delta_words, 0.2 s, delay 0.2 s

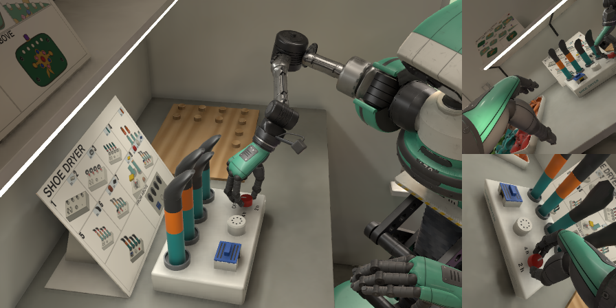R 42 725 927, 3 100 1, -88 3 -47, 24, tips 15 27 124, 24 66 125, 7 66 125, -10 43 56, -22 42 50. L 252 605 520, -59 79 18, 75 62 -24, 96, tips 15 12 123, 21 -106 124, 4 -106 125, -13 -107 122, -28 -104 102. Base. Camera 806, 0 54 84, 100 -1 0

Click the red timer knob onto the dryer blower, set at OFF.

R right 1 down 3 close 14t502521494i499489497m499490497r500500500l501499501 L right 0 B500500500
